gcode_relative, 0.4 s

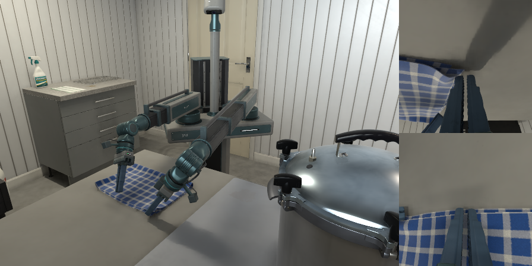R 590 -521 39, 65 -17 -74, -68 -57 -47, 6. L 724 -415 24, -24 -54 -81, 91 -40 0, 4. Camera 1536 -403 597, -92 18 -35, 20 98 -1

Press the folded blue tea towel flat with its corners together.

T1 G91 G1 X29.0 Y55.1 Z0.6 A14.8 B-0.7 C7.0 S7.1
T2 G91 G1 X-0.8 Y1.2 Z0.9 A-0.4 B0.2 C-0.6 S7.1
